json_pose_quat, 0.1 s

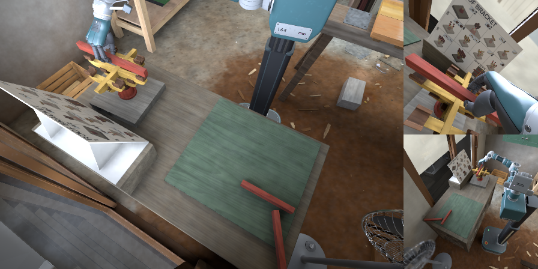R 446 -653 1101, 0 0 -100, 99 -11 0, 15, tips 15 32 124, 24 63 125, 6 62 124, -10 42 56, -22 41 51. Base. Camera 945 -80 1707, -44 -17 -88, -35 94 0
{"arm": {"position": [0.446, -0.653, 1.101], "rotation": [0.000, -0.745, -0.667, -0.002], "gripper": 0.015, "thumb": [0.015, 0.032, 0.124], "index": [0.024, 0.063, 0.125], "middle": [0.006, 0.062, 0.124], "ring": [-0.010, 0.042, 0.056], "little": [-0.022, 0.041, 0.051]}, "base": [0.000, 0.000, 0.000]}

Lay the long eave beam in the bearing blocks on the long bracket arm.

{"arm": {"position": [0.445, -0.654, 1.100], "rotation": [0.002, -0.738, -0.674, -0.004], "gripper": 0.000, "thumb": [0.016, 0.048, 0.119], "index": [0.022, 0.055, 0.123], "middle": [0.005, 0.056, 0.122], "ring": [-0.010, 0.042, 0.057], "little": [-0.021, 0.041, 0.052]}}
